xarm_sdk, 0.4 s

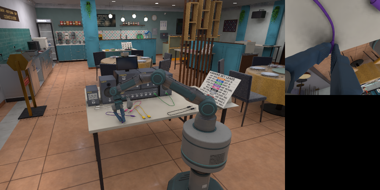R 265 591 816, -37 -18 -91, -36 -88 31, 6. Base. Camera -973 705 1511, 91 -20 -36, -22 -98 -1
arm.set_servo_cartesian([264.8, 590.7, 815.7, 161.1, 15.1, -27.2])
arm.set_gripper_position(55)
base.move(0.0, 0.0, 0.0)

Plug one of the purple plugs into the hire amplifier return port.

arm.set_servo_cartesian([256.2, 603.5, 814.2, 161.3, 15.3, -43.6])
arm.set_gripper_position(75)
